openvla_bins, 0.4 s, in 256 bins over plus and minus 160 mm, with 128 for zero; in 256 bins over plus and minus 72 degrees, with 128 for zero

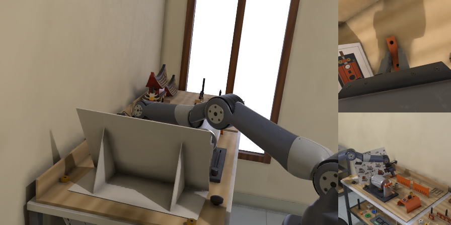R -186 171 1480, -46 80 39, 36 -23 90, 19. Base. Camera 634, 9 -95 -28

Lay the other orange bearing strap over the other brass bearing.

134 108 121 128 128 128 23 128 128 128
